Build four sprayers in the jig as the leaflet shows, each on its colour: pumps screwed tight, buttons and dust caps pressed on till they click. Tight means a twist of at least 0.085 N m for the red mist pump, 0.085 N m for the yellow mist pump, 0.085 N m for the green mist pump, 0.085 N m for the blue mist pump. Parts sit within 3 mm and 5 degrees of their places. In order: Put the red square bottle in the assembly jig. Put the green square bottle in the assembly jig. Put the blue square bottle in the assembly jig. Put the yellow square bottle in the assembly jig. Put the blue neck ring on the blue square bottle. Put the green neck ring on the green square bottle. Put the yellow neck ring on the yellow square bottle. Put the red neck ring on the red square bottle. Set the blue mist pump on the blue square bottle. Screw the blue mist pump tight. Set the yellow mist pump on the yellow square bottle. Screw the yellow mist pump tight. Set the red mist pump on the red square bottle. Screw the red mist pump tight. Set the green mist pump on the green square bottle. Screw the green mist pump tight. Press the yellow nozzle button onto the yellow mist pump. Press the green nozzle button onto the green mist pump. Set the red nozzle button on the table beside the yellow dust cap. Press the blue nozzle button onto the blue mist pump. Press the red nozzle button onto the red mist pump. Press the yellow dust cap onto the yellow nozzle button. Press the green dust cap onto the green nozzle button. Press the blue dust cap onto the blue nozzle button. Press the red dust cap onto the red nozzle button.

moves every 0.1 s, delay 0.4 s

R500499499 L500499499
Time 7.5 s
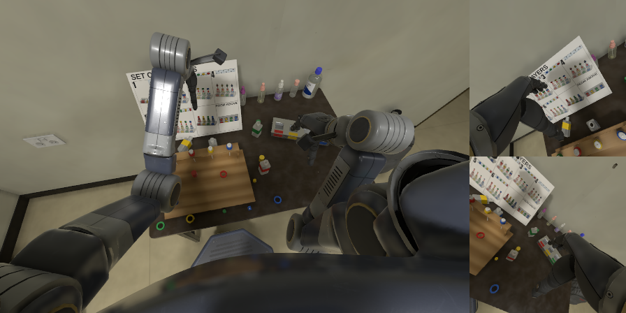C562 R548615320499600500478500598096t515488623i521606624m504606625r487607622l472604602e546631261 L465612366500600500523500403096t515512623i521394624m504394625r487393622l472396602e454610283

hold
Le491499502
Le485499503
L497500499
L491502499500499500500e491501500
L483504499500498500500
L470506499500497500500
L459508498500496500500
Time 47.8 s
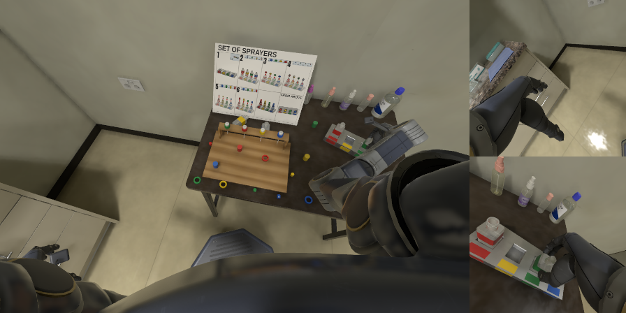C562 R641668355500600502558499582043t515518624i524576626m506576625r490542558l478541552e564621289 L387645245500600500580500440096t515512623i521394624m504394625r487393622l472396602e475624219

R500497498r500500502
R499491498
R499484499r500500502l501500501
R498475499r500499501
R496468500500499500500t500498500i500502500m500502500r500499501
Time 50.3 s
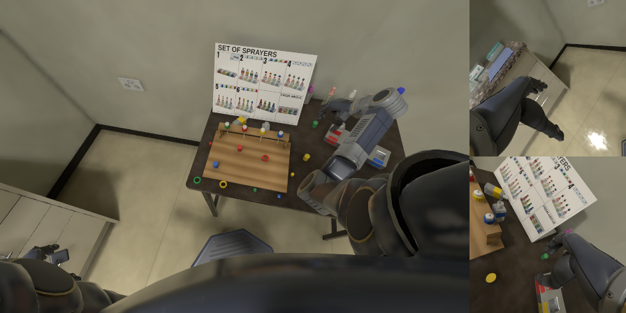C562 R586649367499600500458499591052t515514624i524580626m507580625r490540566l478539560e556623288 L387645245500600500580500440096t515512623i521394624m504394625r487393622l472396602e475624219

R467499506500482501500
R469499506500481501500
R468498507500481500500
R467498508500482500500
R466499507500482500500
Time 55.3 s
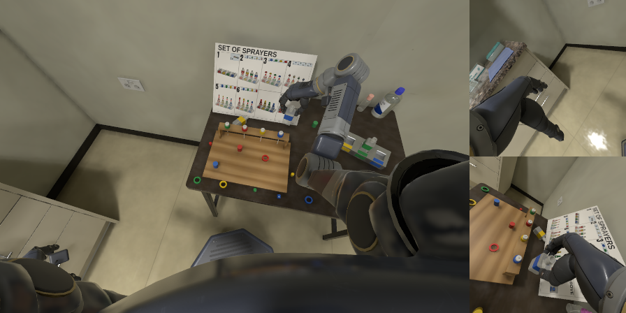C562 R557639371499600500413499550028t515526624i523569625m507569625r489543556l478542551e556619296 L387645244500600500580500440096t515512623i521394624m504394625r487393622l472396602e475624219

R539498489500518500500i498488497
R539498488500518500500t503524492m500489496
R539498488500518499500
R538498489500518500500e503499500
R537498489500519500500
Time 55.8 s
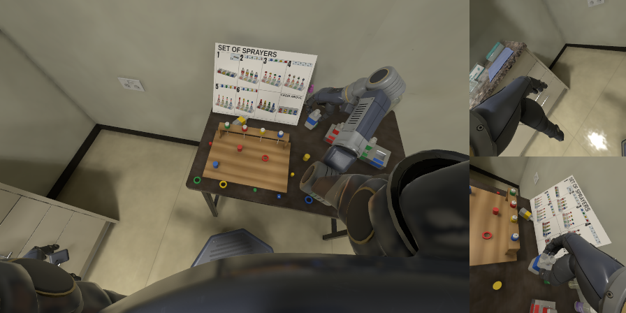C562 R579638365499600500437499578028t515526624i524569625m506569625r489543556l478542551e559621292 L387645245500600500580500440096t515512623i521394624m504394625r487393622l472396602e475624219

R537497489500519499500t502526491i499486496m499487495
R539497488500518499500
R539496488500518500500
R539497488500519500500
R538498489500519499500
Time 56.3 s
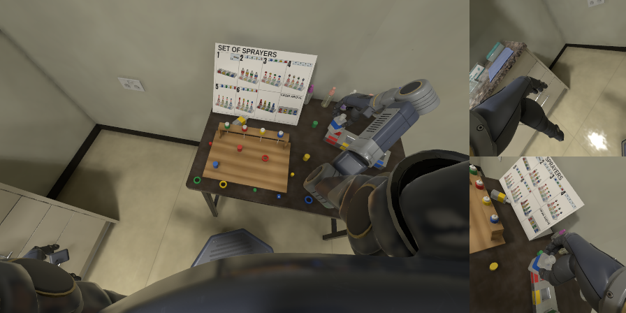C562 R600638359499600500468499595028t515526624i523569625m507569625r489543556l478542551e562621291 L387645245500600500580500440096t515512623i521394624m504394625r487393622l472396602e475624219

R536499489500518499500
R537499489500518500500
R539500489500519500500
R538503488500519499500
R537506487500518499500
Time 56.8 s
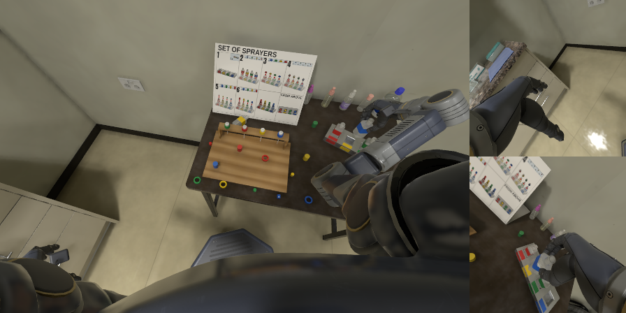C562 R622637354499600501504499600028t515526624i524569625m506569625r489543556l478542551e567619292 L387645245500600500580500440096t515512623i521394624m504394625r487393622l472396602e475624219

R536509488500518499500
R532514490500517499500
R524523492500514499500
R517531494500511499500
R509535496
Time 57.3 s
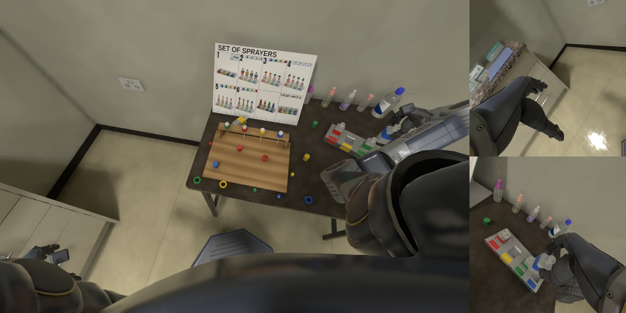C562 R644639348499600501538500592028t515526624i524569625m506569625r489543556l478542551e573616293 L387645245500600500580500440096t515512623i521394624m504394625r487393622l472396602e475624219

R502534498
R499526499
R499515500
R499506500
hold
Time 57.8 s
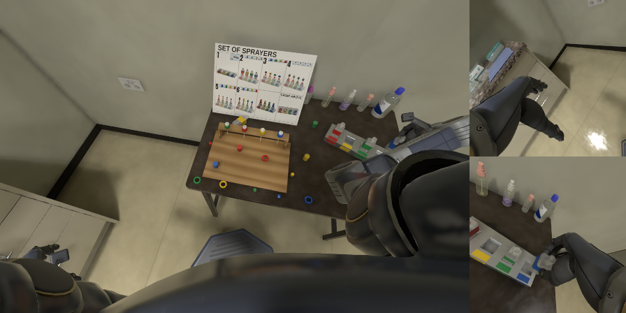C562 R654655345499600500556500583028t515526624i524569625m506569625r489543556l478542551e573617291 L387645245500600500580500440096t515512623i521394624m504394625r487393622l472396602e475624219

hold
hold
hold
hold
R499498499
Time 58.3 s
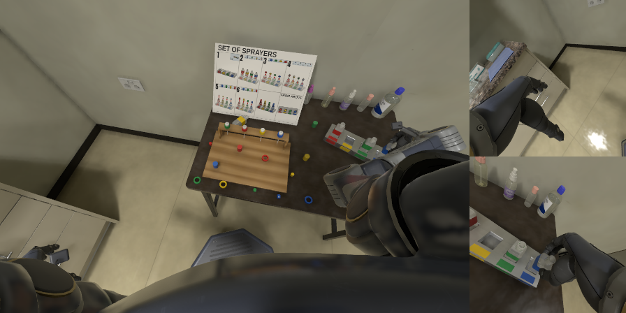C562 R654661345500600501556500583028t515526624i524569625m506569625r489543556l478542551e572618290 L387645245500600500580500440096t515512623i521394624m504394625r487393622l472396602e475624219

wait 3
R499499499501501501500
R500499500502501502500
R500500500502500501500
R500502499
R499504499
R499504499
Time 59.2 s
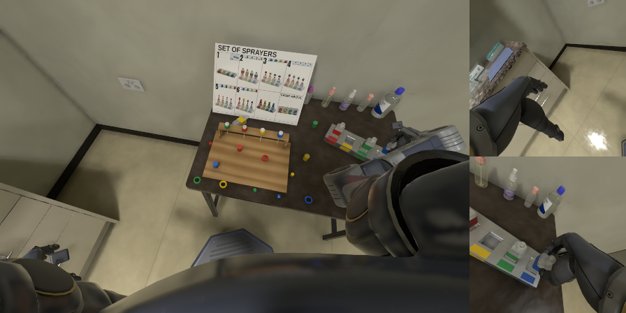C562 R654661345499600501556499583028t515526624i524569625m506569625r489543556l478542551e573618290 L387645245500600500580500440096t515512623i521394624m504394625r487393622l472396602e475624219

R499504499
R499504498
R499504498
R499504498
R500504498
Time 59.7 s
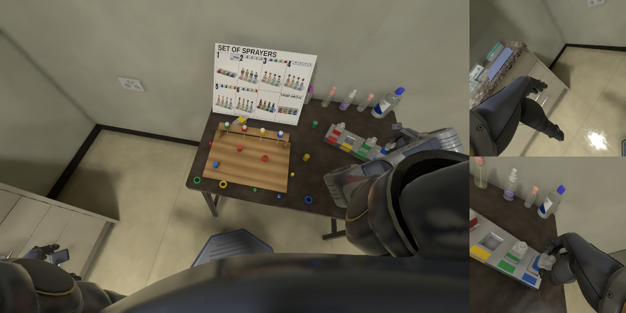C562 R654663346498600503556499583028t515526624i524569625m506569625r489543556l478542551e573618290 L387645245500600500580500440096t515512623i521394624m504394625r487393622l472396602e475624219

R500504498
R499503499
R499504499
R500503499
hold
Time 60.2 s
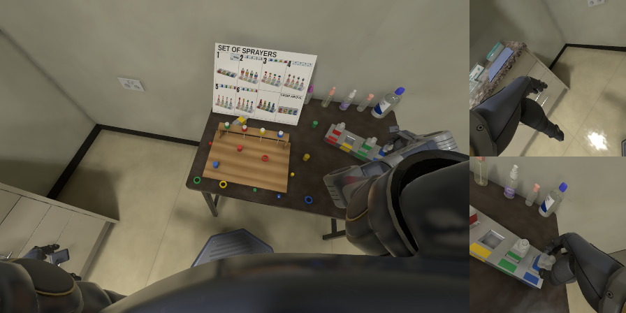C562 R654666345498600503556499583028t515526624i524569625m506569625r489543556l478542551e573618289 L387645245500600500580500440096t515512623i521394624m504394625r487393622l472396602e475624219

hold
R499500499t501526491i498486496m500487495
hold
Rt500514497i499493498m500493498
Rt501500500i501500500m499500500
